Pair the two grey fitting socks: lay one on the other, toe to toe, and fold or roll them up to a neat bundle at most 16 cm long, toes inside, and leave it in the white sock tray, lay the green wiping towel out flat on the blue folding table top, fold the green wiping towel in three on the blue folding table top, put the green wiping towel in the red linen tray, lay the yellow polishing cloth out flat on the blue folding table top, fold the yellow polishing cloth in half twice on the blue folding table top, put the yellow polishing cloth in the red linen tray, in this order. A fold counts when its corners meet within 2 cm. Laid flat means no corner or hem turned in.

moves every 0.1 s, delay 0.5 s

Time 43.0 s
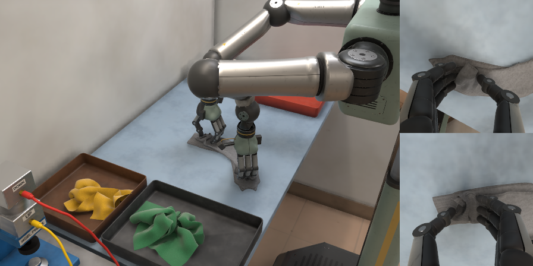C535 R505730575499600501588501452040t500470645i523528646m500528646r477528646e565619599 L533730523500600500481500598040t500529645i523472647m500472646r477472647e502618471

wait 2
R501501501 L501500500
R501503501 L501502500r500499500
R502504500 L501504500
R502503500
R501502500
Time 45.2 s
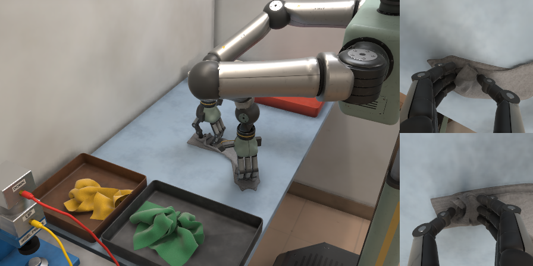C535 R504732575499600501588501452045t500468645i523531646m500531647r477531647e564621598 L533732523500600500481500598045t500532645i523469647m500469646r477471646e503619471

R496501503m500509499r500509499 L502500494500500501500t500519498i500491500m500489500r500481497
R497500502i500503500m500503500r500503500 L502500494t500515498m500492500r500499501
Ri500498500m500498500r500498500 L502500494m500497500r500510503
Ri500495501m500495501r500495501 L502500496t500504500r500512503
R502501500i500493501m500493501r500493501 L502501499t500499500r500509501
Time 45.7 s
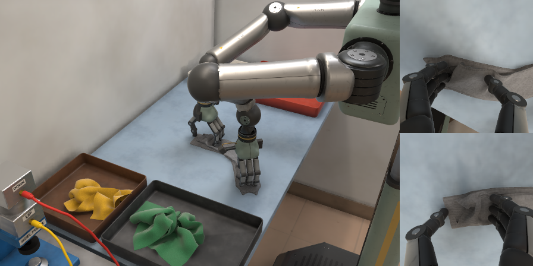C535 R501733576499600501588501452085t500453645i523556645m500556645r477556645e564622595 L534732519500600500481500598079t500550645i523453647m500453647r477441645e502619468

R501501501i500492502m500492502r500492502 Lt500493501m500501500
R501501501i500491501m500491501r500491501 Lt500491501
Ri500491501m500492501r500492501 Lt500491502
Ri500492501m500492501r500492501 Lt500492501i500499500
Ri500493501
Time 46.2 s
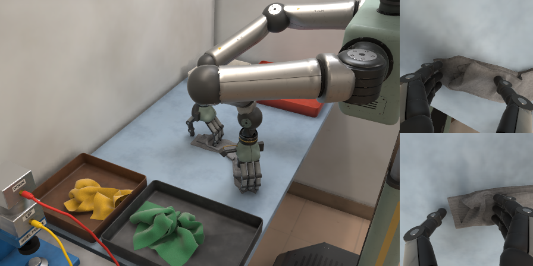C535 R500733577499600501588501452088t500451645i523557645m500557645r477557645e563622594 L534732517499600500481500598100t500564644i523448647m500446647r477445647e502620466

Rm500495501r500495501 Lt500494501
Rr500496500
hold
Rm500497500
Rr500499500
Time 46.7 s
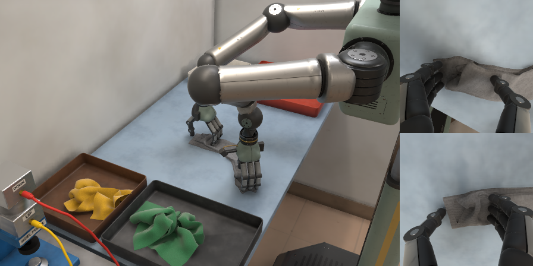C535 R501732577500600500588500452080t500450645i523548647m500547647r477547647e563622594 L534732517499600500481500598090t500555645i523447647m500447647r477447646e502620466

Rm500498500
Lt500498500
Rm500499500r500501500
Ri500498500
Rm500499500
Rm500499500r500501500 Lt500499500
Rm500499500
Rm500501500r500501500
Rr500502500
Lt500499500
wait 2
Rr500502501 Lt500499500
R502499501 L501497500
R502495501 L501493500500499500500
R502490501i500498500 L500488500500498500500
R502485499i500501500 L500485501499497500500t500501500
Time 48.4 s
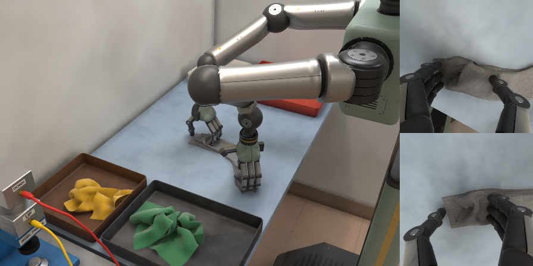C535 R500732577500600500588500452080t500450645i523548647m500548646r477548646e563622594 L534732517499600500481500598090t500554645i523447647m500447647r477447646e502620466

R506485497r500499499 L497486504499497500500
R509488495i500502500 L494488507500498500500
R509492494 L493492508500498500500
R507495495 L495496506
L498498503
hold
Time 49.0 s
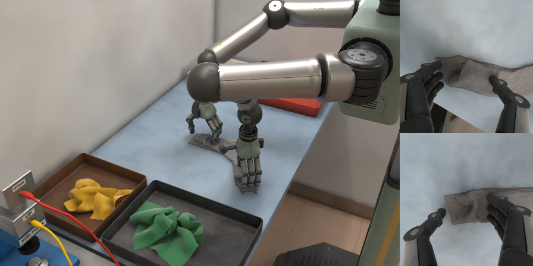C535 R501728576499600501588501452080t500451645i523546647m500548647r477549647e564618597 L534727517499600500478500597089t500554645i523447647m500447647r477447646e502616465

R502499500
hold
hold
Lt500504501i500492500m500497501r500493500
Lt500511502i500480498m500490501r500478498
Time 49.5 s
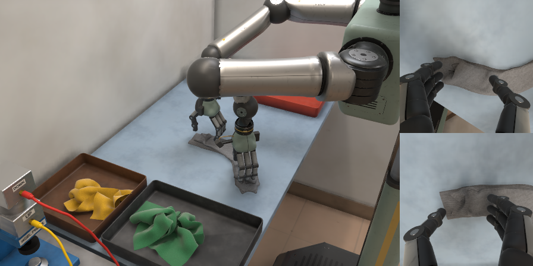C535 R503725574499600501588501452080t500451645i523548647m500548647r477548646e564616599 L531725520499600500476500597090t500554645i523447647m500447647r477447646e502614466

Lt500516501i500463491m500484500r500466493
Lt500514500i500463486m500483499r500462486
Lr500472486
Lt500508499i500487491r500483488
Li500491493
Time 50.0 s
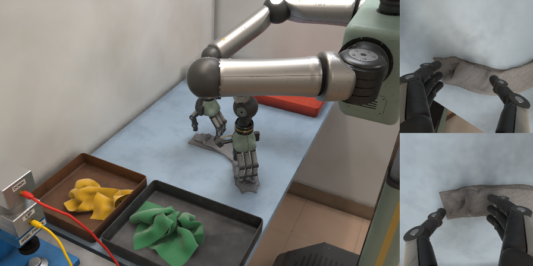C535 R504725574499600501588501452080t500451645i523548647m500548647r477548646e564616599 L531725520499600500476500597102t500561646i523434647m500441648r477434646e502614466

hold
Rt500502500i500498500m500498500r500498500 Lt500499499m500502500r500497497
Rt500505500i500495500m500495500r500494500 Lt500494499m500506500
Rt500509500i500492500m500491500r500491500 Lt500491499m500509500
R502500501t500511500i500489500m500489500r500489500 Lt500490500m500510500
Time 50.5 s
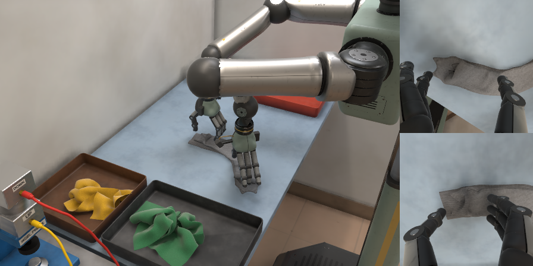C535 R504725574499600501588501452080t500451645i523548647m500548647r477548646e564616599 L531725520499600500476500597126t500575646i523401632m500426646r477400632e502614466

Rt500509500i500488500m500488500r500488500 Lt500490500m500511500
Rt500509500i500489500m500490500r500490500 Lt500491500m500511500
R501499500t500504500i500495500m500495500r500495500 Lt500493500m500511500
Rt500505500i500496500m500496500r500496500 Lt500494500m500511500
Rt500505500 Lt500494500m500512500
Rt500507499i500495499m500496499r500496500 Lt500493499m500512500
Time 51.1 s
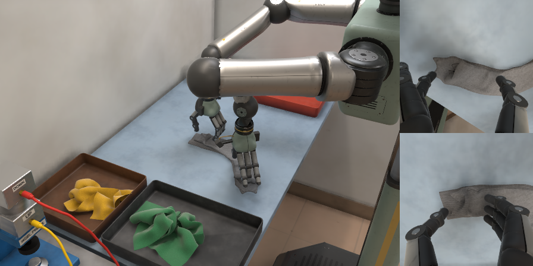C535 R504725574499600501588501452062t500459645i523539647m500539647r477539646e565616599 L531725520499600500476500597111t500566645i523398629m500437647r477401633e502614466

Rt500501500i500499500m500499500r500499500 Lt500492499m500512500
Rt500502500i500499500m500499500r500499500 Lt500492500m500512500
Rt500500501i500502500m500501500r500501500 Lt500491500m500511500
Ri500501500 Lt500491500m500505500
Lt500491500m500505500
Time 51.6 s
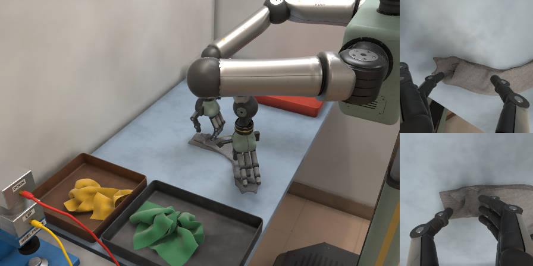C535 R504725574499600501588501452047t500466645i523530647m500531647r477531646e564616599 L531725520499600500476500597085t500556645i523398629m500454647r477401633e502614466

Lt500491500
Lt500490500m500502500
Lt500499500m500502500
Lt500492499i500502502m500515497r500498498
Lt500499500i500500499m500501500r500496496
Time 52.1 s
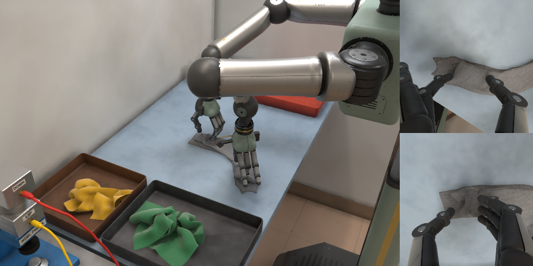C535 R504725574499600501588501452044t500468645i523530647m500530646r477530646e564616599 L531725520499600500476500597060t500545645i523398629m500468647r477401633e502614466

Lt500495500m500498500
Lt500497500r500498498
Li500496497
R502500500 Lt500498500i500496496m500498500r500495496
L501500500
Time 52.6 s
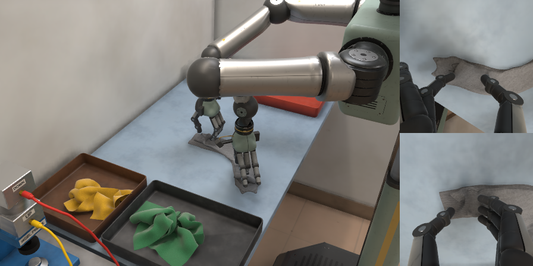C535 R504725574499600501588501452044t500468645i523530647m500530646r477530646e564616599 L531725520499600500476500597042t500536645i523398630m500476646r477402633e502614466

R502501500 L501501500i500499499
L502501500
R502501500 L502501500
R502501501
L501500501
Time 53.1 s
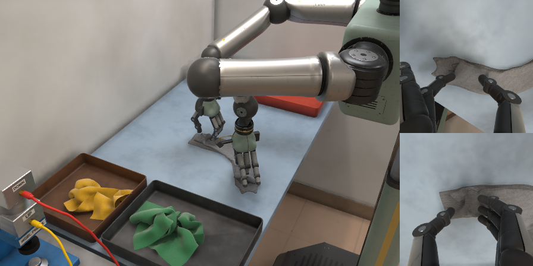C535 R504726574499600501588501452044t500468645i523530647m500530646r477530646e564616599 L531725520499600500476500597044t500532645i523398630m500471646r477402633e502614466

R502500501 L501500501
R502501500 L501501501
L501501500
R501500500
R501500501 L501500500
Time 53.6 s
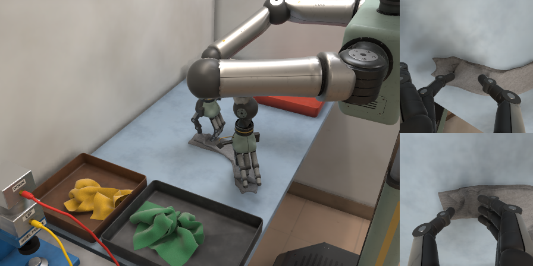C535 R504726574499600501588501452044t500468645i523530647m500530646r477530646e564617599 L531726520499600500476500597044t500532645i523397629m500470646r477398630e502615466

R502501500
L502500501
hold
L501500500
hold
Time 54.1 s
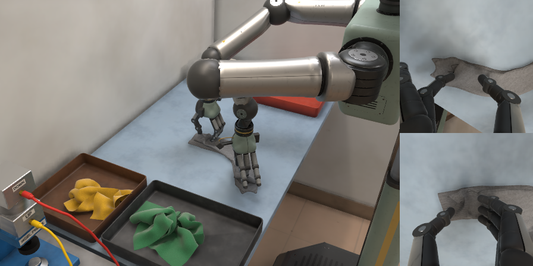C535 R504727574499600501588501452044t500468645i523530647m500530646r477530646e564618599 L531726520499600500476500597044t500532645i523397629m500470646r477398630e502615466

L501499500
L501499500
R501502500 L500501500
R501504500 L498503500
R502507500 L497506499
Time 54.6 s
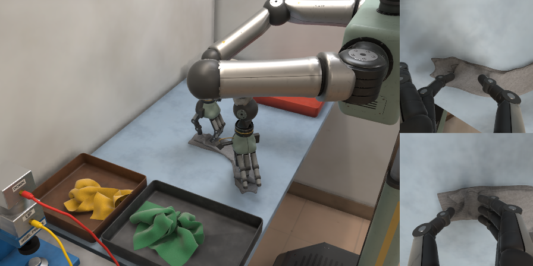C535 R504727574499600501588501452044t500468645i523530647m500530646r477530646e564618599 L531727520499600500476500597044t500532645i523397629m500470646r477398630e502616466

R501508501 L497508499
R501508500 L498509499
R502508500 L499509500
R502507500 L501508500
R502505500 L502506500
R502504500m500500501 L501504501
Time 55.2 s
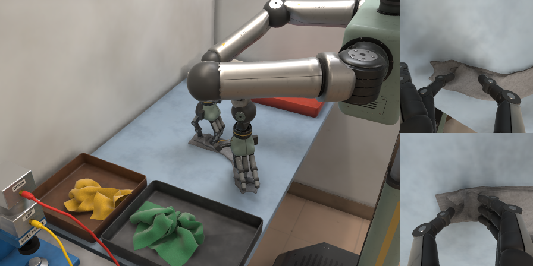C535 R504731574499600501588501452044t500468645i523530647m500530646r477530646e564620598 L529729519499600500476500597044t500532645i523397629m500470646r477398630e502617465

R501502500 L501503501
Rt500500499i500501501r500501501 L501502500m500500501
Rm500501501 L501501500
R502501500i500501501
Lm500500501
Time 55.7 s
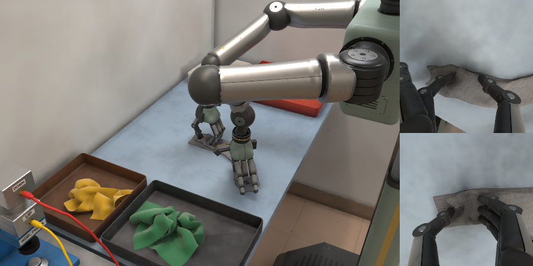C535 R504732574499600501588501452044t500468645i523529646m500530646r477530646e564622597 L529732519499600500476500597044t500532645i523397629m500470646r477398630e502619466

Lm500500502
hold
hold
Ri500502500
Rt500498500i500504500m500503500r500503500 L501501500t500502500m500498501
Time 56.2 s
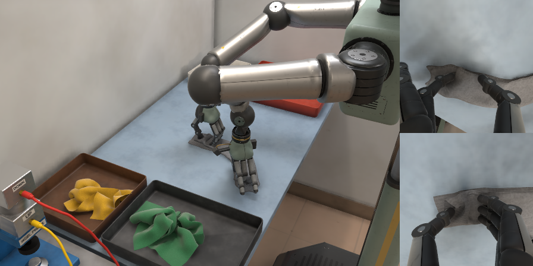C535 R504732574499600501588501452044t500468644i523529647m500530647r477530647e564622597 L529732519499600499476500597044t500532645i523397629m500470646r477398630e502619466

R500501501t500495500i500508500m500507500r500507500 L502501498t500506500m500494501
R498501502t500491501i500513500m500512500r500512501 L502501496t500511500m500489500
R497501502t500489501i500517500m500516500r500516501 L503501494t500515500m500483500
R497501502t500489501i500517500m500517500r500517500 L503501494t500518500m500478500
R497501502t500492500i500514499m500514499r500514499 L503501494t500520499m500476499
R498501503m500509499r500510499 L503501494t500517498m500479498
R500501502i500504499 L503501494t500512498m500484498
Ri500499500m500501500r500502500 L503500494
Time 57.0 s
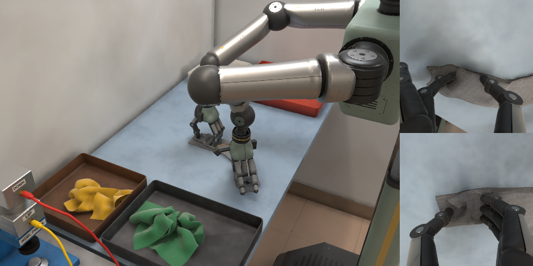C535 R502732575499600501588501452064t500460645i523542647m500542647r477541647e564622596 L529732518499600499476500597062t500542645i523397629m500462647r477398630e502619465

Ri500497500m500498500r500499500 Lt500491501i500501501m500508501
R502501500i500495501m500496501r500497500 L502500499t500477501i500505504m500529501r500502502
Ri500494501m500495501r500496500 L502501500t500464498i500506505m500548495r500504504
R501501501i500493501m500494501r500495500 Lt500459493i500506505m500557485r500507506
Ri500492501m500493501r500495501 L501502500i500506505m500539487r500508506
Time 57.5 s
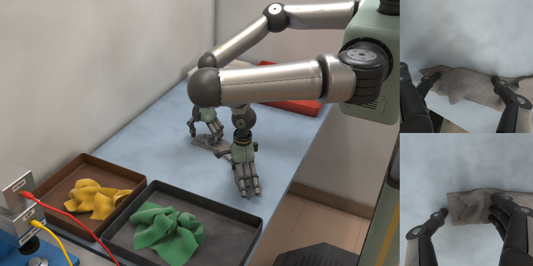C535 R501732576499600501588501452080t500455645i523553646m500552646r477552646e563622595 L530733515499600499476500597102t500560643i523397629m500440645r477398630e502620462

Ri500492501m500493500r500495501 Lt500481495i500506505m500514495r500507505
Ri500493500m500493500r500495501 Lt500484498i500507505m500503503r500507505
Ri500494500r500495500 Lt500494502i500507504m500493508r500507504
Rm500496500 Lt500498503i500505503m500491507r500507504
Lt500499502i500506503
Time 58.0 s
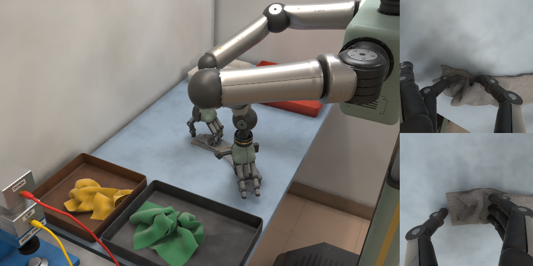C535 R501732576500600500588500452076t500454645i523548646m500548647r477548646e563623594 L530733515499600500476500597007t500521641i523404635m500496636r477404635e503620462

Lt500499502i500506503m500496503r500504502
Ri500498500 Lt500500502i500503502m500496503r500502501
Ri500499500 Li500499499m500496502r500498499
Li500494497m500497502r500494497
Li500492495r500492495
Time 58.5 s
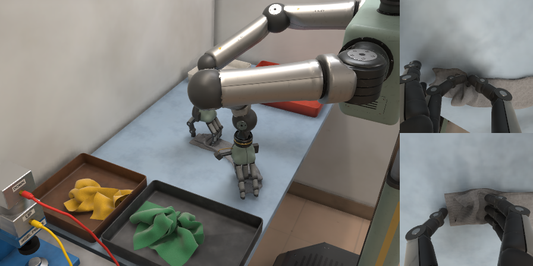C535 R501732576500600500588500452071t500454645i523542647m500543646r477543646e563623594 L530733515499600500476500597005t500513643i523415642m500490643r477415642e503620462

Ri500500501m500499501 Li500492495m500497502r500492495
Li500493495r500493495
Rr500499501 Li500494496r500494495
Ri500501500m500499500 Li500495496r500495496
Li500497497
Rm500499500 Li500498498r500497498
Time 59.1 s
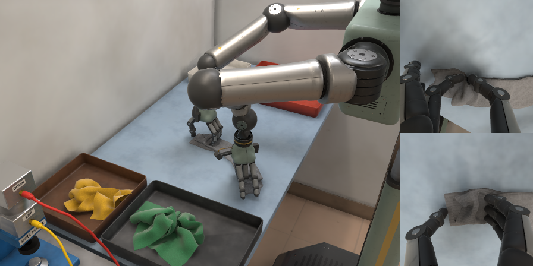C535 R501732576500600500588500452071t500454645i523543647m500543647r477543646e563623594 L530733515499600500476500597006t500512644i523408638m500489645r477408638e502620462

Rm500500499 Lt500501501
Rm500500499r500499500 L501499500i500498498r500499499
Ri500501500m500501500r500500499
Rm500500501r500500499 Lr500499499
Lt500499500i500499499
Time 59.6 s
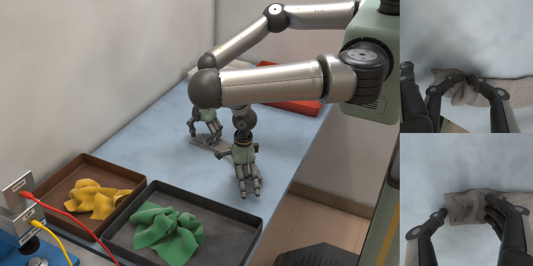C535 R501732576500600500588500452072t500454645i523543647m500543647r477543647e563623594 L530733515499600500476500597006t500512644i523402633m500489645r477401633e503620462

Ri500501500r500500501 L500499500
Rr500500501 L500498500i500499500
L501497500
Ri500501500
L501498500
hold
Ri500502500
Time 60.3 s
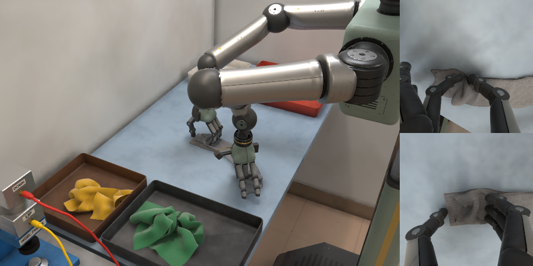C535 R501732576500600501588501452072t500454645i523543647m500544647r477544646e563623594 L530732515499600500476500597007t500513645i523401631m500487646r477400632e502619461

L501499501i500500499
hold
Ri500501500
Li500499500
hold
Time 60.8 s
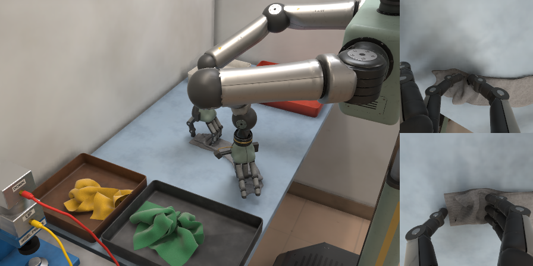C535 R501732576500600500588501452072t500454645i523544646m500544647r477544647e563623594 L530732514499600500476500597008t500512645i523400631m500486646r477400632e502619461

hold
R502497500 L501496500
R502491500m500500499 L501491500i500500499
R502485501 L501487501
R502480501i500499500 L502484501t500506500i500497497m500498500r500497497
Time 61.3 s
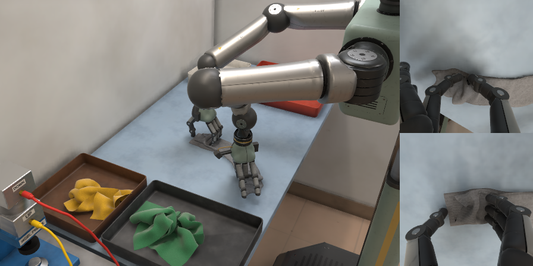C535 R501732576500600500588501452072t500454645i523544646m500544647r477544647e563623594 L530732515499600500476500597008t500512645i523399630m500486646r477400632e502619461

R505479503m500501500 L503482500t500509500i500496496m500494500
R508480504 L502482500t500512500i500496496m500491500
R510482506 L501483500t500513500i500496496m500489500
R511484507 L500483500t500513500m500488500
R511488508 L501486500t500513500i500496496m500488500
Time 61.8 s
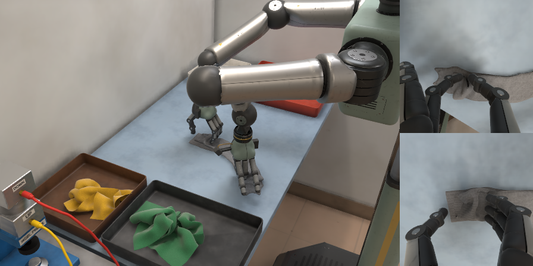C535 R501727576499600501588501452072t500454645i523545646m500544646r477544647e564618597 L530727515499600500476500597009t500513645i523402633m500486646r477400631e502616460

R509491506 L501489500t500513500m500488500
Lt500513500m500488500
R502498501 Lt500513500m500488500
Lt500513500i500496496m500488500
Lt500511500m500490500
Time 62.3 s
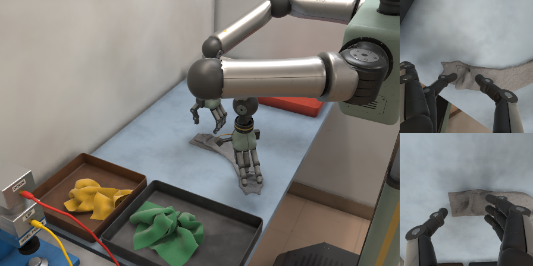C535 R505718579499600501588502452073t500454645i523544646m500544646r477544647e567611605 L530718514499600500476500597040t500530645i523402633m500471646r477397629e503610458

hold
hold
hold
Lt500504501i500498498m500497501r500503503
Lt500511502i500506504m500489502r500511509
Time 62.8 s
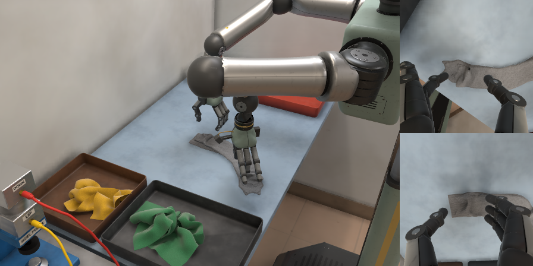C535 R506717580499600501588501452073t500454645i523544646m500544646r477544647e567610606 L530717514499600500476500597075t500547645i523402633m500454646r477397629e503610458

Lt500517502i500511508m500485502r500521515
Lt500519500i500517509m500479499r500525514
Lt500517498i500512506m500484498r500520510
Lr500511505
Li500506502
Lm500499500
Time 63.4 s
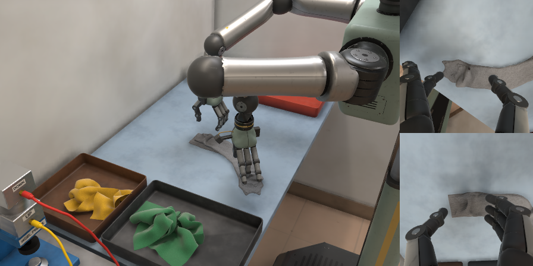C535 R506717580499600501588501452073t500454645i523544646m500544646r477544647e567610606 L530717514499600500476500597100t500559647i523410639m500442648r477406636e503610458

Lt500499500i500505501m500501500r500502500
L502499501t500495500i500506500m500505500r500505500
L503499502t500491500i500508500m500509500r500508500
L504500502500501500500t500490500i500510500m500510500r500510500
L505501502t500490500i500510500m500511500r500511500
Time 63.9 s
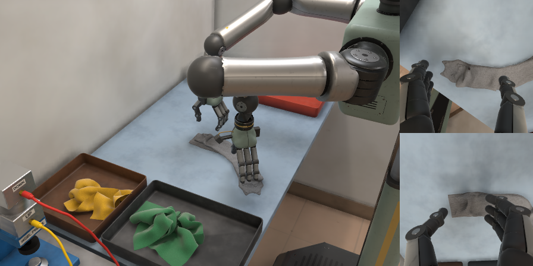C535 R506717580499600501588501452073t500454645i523544646m500544646r477544647e567610606 L530717514499600500476500597126t500576645i523425646m500426646r477426646e503610458

L506501502500501500500t500492500i500511500m500511500r500511500
L506501503500501500500t500493500i500511500m500511500r500511500
L505500503500502500500t500494500i500511500m500511500r500511500
L505500503t500494499i500511500m500511500r500511500
L505501503500501500500t500493499i500511500m500512500r500512500
L505501502500501500500t500492499i500512500m500512500r500512500
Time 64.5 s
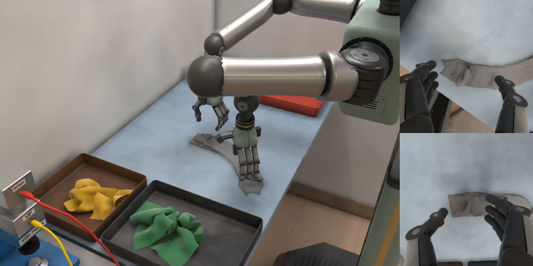C535 R506717580499600501588501452073t500454645i523544646m500544646r477544647e567610606 L531717515499600500477500597106t500563645i523439647m500440647r477439647e502610460

L505501502500502500500t500491500i500512500m500512500r500512500
L505502502t500490500i500512500m500512500r500512500
L504503502500501500500t500490500i500512500m500511500r500511500
L504503502500502501500t500490500i500505500m500505500r500505500
L505502502t500490500i500505500m500504500r500504500
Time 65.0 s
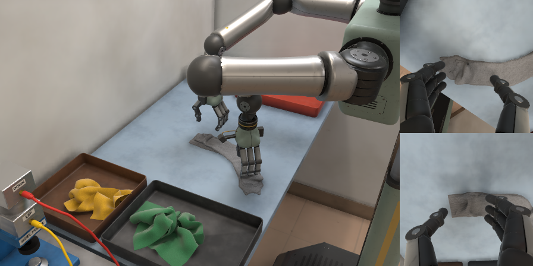C535 R506717580499600501588501452073t500454645i523544646m500544646r477544647e567610606 L533718517500600500479500598081t500554645i523455647m500456647r477456647e502611462

L505502502500502500500t500489500e500499506
L504503502t500492500i500501500m500501500r500501500
L503503502500502500500t500494499i500505499m500505499r500505499
L504503501500502500500t500499500i500501500m500501500r500501500
L504503501500502500500t500497500
